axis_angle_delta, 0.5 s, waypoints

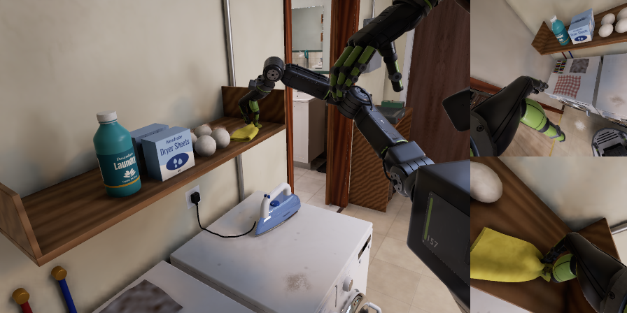R 422 -620 1302, -5 -5 -100, 72 -70 0, 3, tips 10 32 125, 23 47 125, 7 53 127, -10 43 56, -22 42 51. L 293 -40 1517, 0 0 -100, -100 0 0, 96, tips 15 12 123, 21 -106 124, 4 -106 125, -13 -107 122, -28 -104 102. Camera 588 509 1644, -8 -92 -38, -99 12 -8

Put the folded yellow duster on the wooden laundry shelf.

right position: 0.0 0.0 0.0; rotation: 0.63 0.71 -0.32 0.1; gripper: 3.6; thumb: 0.5 -1.6 -0.1; index: 0.1 2.8 0.2; middle: 0.0 2.1 -0.1; ring: 0.0 -0.2 0.7; little: 0.0 -0.2 0.6
left position: 0.0 0.0 0.0; rotation: -0.86 -0.51 0.05 0.1
